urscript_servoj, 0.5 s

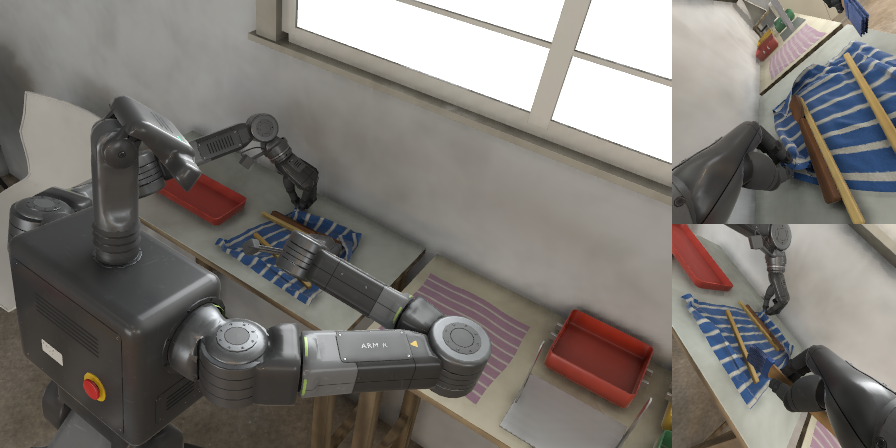R joints 93 50 -83 142 44 -80 71, 420 -101 873, 18 3 -98, 91 38 17, 0, tips 30 49 120, 24 59 127, 7 44 122, -10 43 56, -22 42 51. L joints 80 23 -57 59 91 -74 -57, 645 104 811, 8 -4 -100, -16 99 -5, 0, tips 13 -39 125, 22 -49 125, 6 -48 126, -10 -43 56, -22 -42 51. Torso joints 179. Base. Camera -319 -608 1757, 65 41 -64, 58 -81 7
servoj([1.6263, 0.8699, -1.4544, 2.4787, 0.7624, -1.3990, 1.2419]) # right
rq_move(255) # right
set_thumb([0.030, 0.049, 0.120]) # right
set_index([0.024, 0.059, 0.127]) # right
set_middle([0.007, 0.044, 0.122]) # right
set_ring([-0.010, 0.043, 0.056]) # right
set_little([-0.022, 0.042, 0.051]) # right
servoj([1.3937, 0.4091, -0.9867, 1.0287, 1.5865, -1.2886, -0.9885]) # left
rq_move(255) # left
set_thumb([0.013, -0.039, 0.125]) # left
set_index([0.022, -0.049, 0.125]) # left
set_middle([0.006, -0.048, 0.126]) # left
set_ring([-0.010, -0.043, 0.056]) # left
set_little([-0.022, -0.042, 0.051]) # left
set_torso([0.179])
set_base([0.000, 0.000, 0.0000])

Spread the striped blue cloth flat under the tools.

set_thumb([0.022, 0.077, 0.104]) # right
set_index([0.018, 0.031, 0.114]) # right
set_middle([0.005, 0.039, 0.118]) # right
set_ring([-0.010, 0.043, 0.057]) # right
set_little([-0.021, 0.041, 0.051]) # right
servoj([1.4155, 0.3922, -0.9737, 0.9360, 1.5996, -1.3115, -1.0586]) # left
rq_move(254) # left
set_thumb([0.017, -0.063, 0.116]) # left
set_index([0.020, -0.037, 0.120]) # left
set_middle([0.005, -0.037, 0.119]) # left
set_ring([-0.011, -0.043, 0.056]) # left
set_little([-0.021, -0.041, 0.051]) # left
